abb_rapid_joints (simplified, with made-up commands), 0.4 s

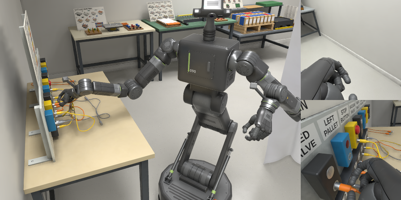R joints 42 22 8 70 -36 -84 114, 567 -596 170, 58 -38 -72, -53 -85 1, 1, tips 15 36 106, 21 60 108, 6 45 64, -10 43 57, -21 42 51. L joints -15 51 36 137 58 -78 62, 364 356 235, 29 -48 -82, -86 -50 -1, 11, tips 17 -28 107, 17 -66 108, 7 -43 74, -10 -41 66, -21 -40 59. Torso joints 329. Base. Camera 1275 562 880, -70 -52 -48, -59 81 -2
T_ROB_R: MoveAbsJ [42.0,22.2,7.5,69.6,-35.8,-84.3,113.6], v10, fine, tool0;
T_ROB_R: g_MoveTo 1.4;
T_ROB_R: Set_thumb [14.8,35.8,106.2];
T_ROB_R: Set_index [20.6,59.8,107.6];
T_ROB_R: Set_middle [6.2,44.5,63.6];
T_ROB_R: Set_ring [-9.9,42.7,56.6];
T_ROB_R: Set_little [-21.5,41.6,51.2];
T_ROB_L: MoveAbsJ [-15.4,50.9,35.8,136.7,58.4,-77.8,61.7], v10, fine, tool0;
T_ROB_L: g_MoveTo 11.5;
T_ROB_L: Set_thumb [17.4,-28.0,106.8];
T_ROB_L: Set_index [17.3,-65.9,108.0];
T_ROB_L: Set_middle [6.5,-43.0,74.3];
T_ROB_L: Set_ring [-9.8,-40.5,66.2];
T_ROB_L: Set_little [-20.9,-39.6,59.2];
Set_torso [328.8];
Set_base [0.0,0.0,0.0];

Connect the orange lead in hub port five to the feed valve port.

T_ROB_R: MoveAbsJ [41.1,22.0,7.8,71.3,-35.7,-84.9,113.2], v20, fine, tool0;
T_ROB_R: g_MoveTo 0.0;
T_ROB_R: Set_thumb [19.3,49.7,97.6];
T_ROB_R: Set_index [20.9,46.8,99.7];
T_ROB_R: Set_middle [6.2,45.0,64.1];
T_ROB_R: Set_ring [-10.0,42.8,56.4];
T_ROB_R: Set_little [-21.1,41.6,51.1];
T_ROB_L: MoveAbsJ [-15.4,50.9,35.9,136.8,58.4,-77.8,61.7], v10, fine, tool0;
T_ROB_L: g_MoveTo 11.7;
T_ROB_L: Set_thumb [18.1,-27.2,106.3];
T_ROB_L: Set_index [17.1,-65.7,108.0];
T_ROB_L: Set_middle [6.5,-43.1,74.4];
T_ROB_L: Set_ring [-9.9,-40.4,66.8];
T_ROB_L: Set_little [-21.4,-39.6,58.7];
Set_base [0.2,-0.2,0.0];
